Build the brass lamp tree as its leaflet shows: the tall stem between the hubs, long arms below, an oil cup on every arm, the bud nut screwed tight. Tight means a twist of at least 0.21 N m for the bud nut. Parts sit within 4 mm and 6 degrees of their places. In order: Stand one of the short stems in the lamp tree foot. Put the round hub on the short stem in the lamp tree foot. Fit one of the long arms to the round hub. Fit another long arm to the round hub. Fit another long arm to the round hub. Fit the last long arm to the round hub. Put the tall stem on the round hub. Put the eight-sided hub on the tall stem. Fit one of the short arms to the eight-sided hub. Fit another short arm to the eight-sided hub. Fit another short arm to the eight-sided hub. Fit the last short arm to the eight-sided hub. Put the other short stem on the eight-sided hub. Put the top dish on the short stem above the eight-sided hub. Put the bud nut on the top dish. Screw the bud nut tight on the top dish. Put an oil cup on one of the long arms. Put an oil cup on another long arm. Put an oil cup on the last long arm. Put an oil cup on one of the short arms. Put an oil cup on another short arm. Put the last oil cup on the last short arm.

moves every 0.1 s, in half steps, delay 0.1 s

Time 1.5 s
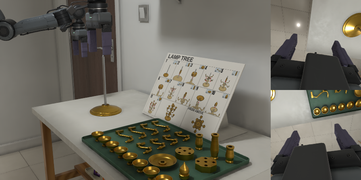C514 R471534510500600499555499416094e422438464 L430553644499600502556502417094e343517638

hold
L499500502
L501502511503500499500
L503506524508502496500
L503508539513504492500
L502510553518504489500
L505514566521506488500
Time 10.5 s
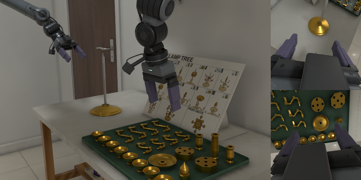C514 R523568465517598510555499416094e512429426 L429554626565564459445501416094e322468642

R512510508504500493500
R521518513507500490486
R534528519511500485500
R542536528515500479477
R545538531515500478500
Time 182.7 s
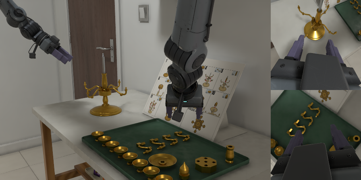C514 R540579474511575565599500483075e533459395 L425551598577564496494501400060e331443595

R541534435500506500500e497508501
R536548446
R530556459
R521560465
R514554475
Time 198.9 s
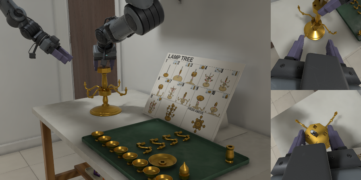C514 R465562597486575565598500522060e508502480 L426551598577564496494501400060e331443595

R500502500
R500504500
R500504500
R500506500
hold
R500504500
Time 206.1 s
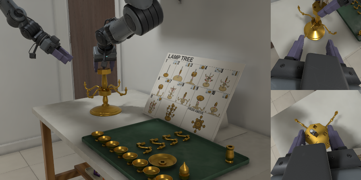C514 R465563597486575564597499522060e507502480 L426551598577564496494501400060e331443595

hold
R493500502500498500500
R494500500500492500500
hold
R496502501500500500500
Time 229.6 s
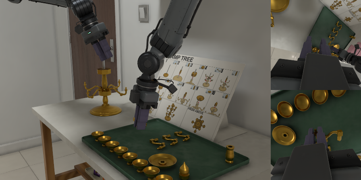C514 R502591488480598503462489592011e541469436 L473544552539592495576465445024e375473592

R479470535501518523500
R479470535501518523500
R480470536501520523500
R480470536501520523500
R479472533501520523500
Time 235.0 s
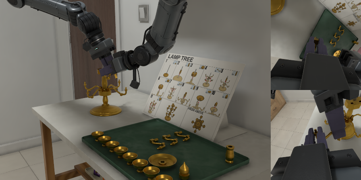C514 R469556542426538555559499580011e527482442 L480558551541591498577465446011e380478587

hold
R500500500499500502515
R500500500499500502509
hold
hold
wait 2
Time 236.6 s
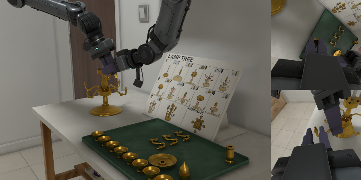C514 R474553539426538555559499580020e531479438 L480559551541591498577465446011e380478587

R533484475500500500500 L497500503501502503500
R529486480 L486498510505506506500
R522490484 L478496518508512507500
R511492491 L466496529511518512500
R505496497500500500503 L458494535516522517500
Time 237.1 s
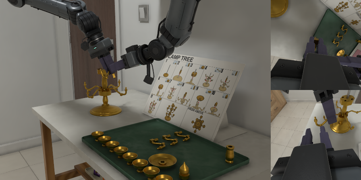C514 R482550532426538555560499580024e534474433 L476558554536593500574471440011e379476589

L455492538517526518500e505480525
L452492540517526518500
R500500500500500500496 L451494543517526520500
L454494540517528518500
L460492542513530512500
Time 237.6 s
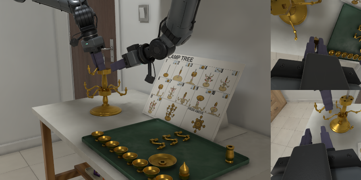C514 R482549532426538555560499580027e534474432 L463556565521597508560494420011e379471595

R500500500500500500505 L464492543510532509500
L468492542505536506500
L473490540501536503500e473458527
L477490541500536500500
L479490540500538500500
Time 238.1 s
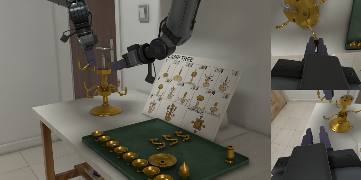C514 R482549532426538555560499580022e534474433 L454554576519598508530502405011e373461602

L482492536500538500500
L487490536500536500500
L489490534500536500500
L490490532500536500500
L494492532500536500500
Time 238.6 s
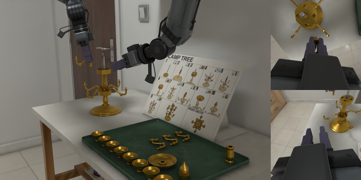C514 R482549532426538555560499580022e534474433 L450551585520598502498502400011e369455605

L497492530500538500500
L499490529500538500500
L502490528500536500500
L504490528500536500500
L506492527500538500500
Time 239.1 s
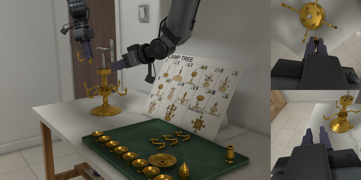C514 R482549532426538555560499580022e534474433 L450549594520598494463502407011e369450608

L507494525500538500500
L509496524500536500500
L514498523500536500500e532490512
L516500524500536500500
R500500500 L516500522502536501500
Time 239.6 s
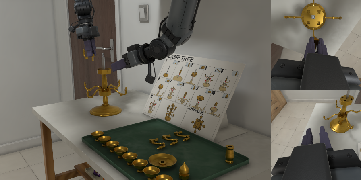C514 R482549532426538555560499580022e534474433 L453548601516598487429502429011e377447611

L515500519502538501500
L520498517500538500500
L522498515500536500500
L522500511500534500500
L521504507500532500500
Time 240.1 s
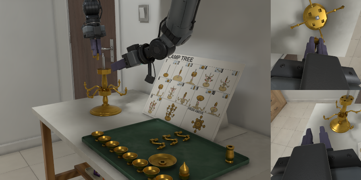C514 R482549532426538555560499580022e534474433 L457547606511598482410503456011e385447612

L520508496500526500500
L518514483502518501500
L512520474502510501500
L509524471500504500500
L507522479
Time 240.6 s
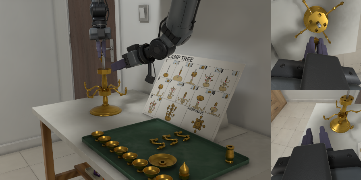C514 R482549532426538555560499580022e534474433 L462551603507598481403502476011e394448611

L504518487
L500510494
hold
L500500500
hold
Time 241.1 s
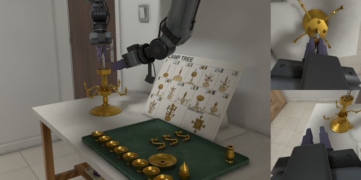C514 R482549532426538555560499580022e534474433 L463555599507598480403502476011e396451610

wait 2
L502500501
L503502499
L503504499
L500504500
L500504500
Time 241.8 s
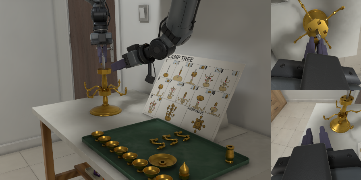C514 R482549532426538555560499580022e534474433 L463555599507598480403502476011e396451610

L500504500
L500504500
L500504500
L500504500
L500504500
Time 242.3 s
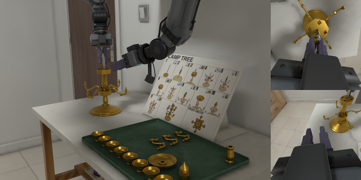C514 R482549532426538555560499580022e534474433 L463557599507598481403502476011e397452610

L500504500
L500504500
L500504500
L500504500
L500504500
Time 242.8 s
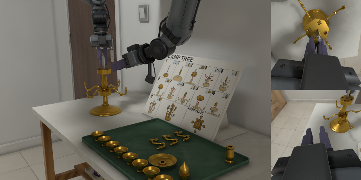C514 R482549532426538555560499580022e534474433 L463558599507598480403502476011e397452609

L500504500
L500504500
L502504501
L502504501
L500504500
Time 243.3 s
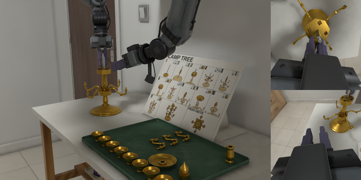C514 R482549532426538555560499580022e534474433 L463559599507598480403502476011e397453609

L500504500
L500504500
L500504500
L500504500
L500504500
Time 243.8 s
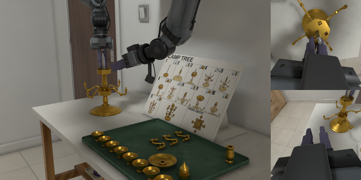C514 R482549532426538555560499580022e534474433 L463560599507598480403502476011e398453608

L500506500
L500500500
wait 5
L500500500500500500514
L500500500500500500510
hold
hold
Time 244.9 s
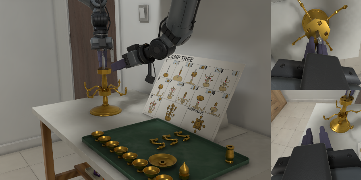C514 R482549532426538555560499580022e534474433 L463560599507598480403502476015e398453608

hold
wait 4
R501502496501498498500 L500496500
R505508491500494494500 L499488502
R510514487499490489500 L499480504
R517520480499486483500 L499472504
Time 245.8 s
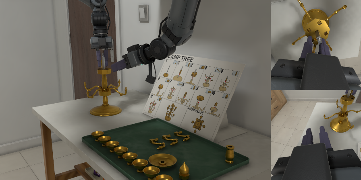C514 R483551531426541553557498582022e535473433 L463559600507598480403502476021e397452609

R520524475500484479500 L494466505500496500500
R520526471498482479500 L490470505500488500500
R520528469499480477500 L486476504499482502500
R522530469499478477500 L482480505499476502500
R524530470499480477500 L480486504500472500500
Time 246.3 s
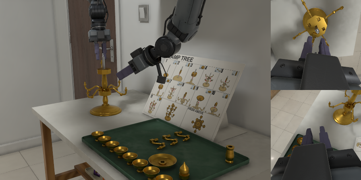C514 R488557524427555542543489590022e539470435 L461551601508598481405502468021e392450611

R522528469499480475500 L477488506498470499500
R523528467499480475500 L477488506498468499500
R524528470499480477500 L480488504500468500500
R524528470499480477500 L482490498500470500500
R524528470499480477500 L488492492500470500500
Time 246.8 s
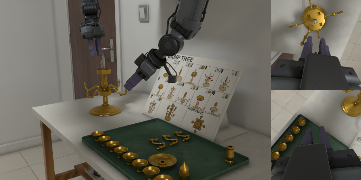C514 R495566515436572526519481596022e543467438 L455547602514598484420502440021e379448611

R524528470499480477500 L490496486500470500500
R524528470499480477500 L493498483500468500500
R524528470499480477500 L496498480500468500500
R526528470499480475500 L496498478500470500500
R525526472499480475500 L494500477500470500500
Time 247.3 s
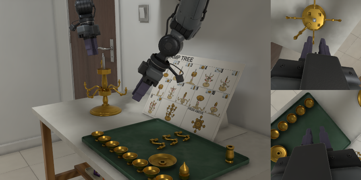C514 R501573507449584515497481598022e544466439 L453546598518598489440502420021e374449610

R524526470499480477500 L494500477500470500500
R526526470499480477500 L494498479500468500500
R528526471499480477500 L496498480500468500500
R526528470499480477500 L496500480500470500500e490500497
R526526470499480475500 L496498480500470500500
